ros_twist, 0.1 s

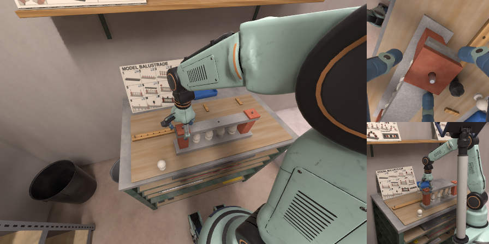R 380 110 189, 0 0 -100, 100 2 0, 81, tips 0 -44 146, 44 26 147, -44 26 146. Base. Head -14 50. Camera 47 191 646, 62 -16 -77, -24 -97 0

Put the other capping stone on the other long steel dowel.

twist: {linear: {x: 0.000, y: 0.000, z: 0.000}, angular: {x: 0.00, y: 0.00, z: 0.00}}
gripper: {position: 0.087}
thumb: {thumb_x: 0.000, thumb_y: 0.000, thumb_z: 0.000}
index: {index_x: -0.009, index_y: -0.008, index_z: 0.000}
middle: {middle_x: 0.000, middle_y: 0.000, middle_z: 0.000}
cmd_vel: {linear: {x: 0.000, y: 0.000}, angular: {z: 0.00}}
head: {pan: 0.00, tilt: 0.00}
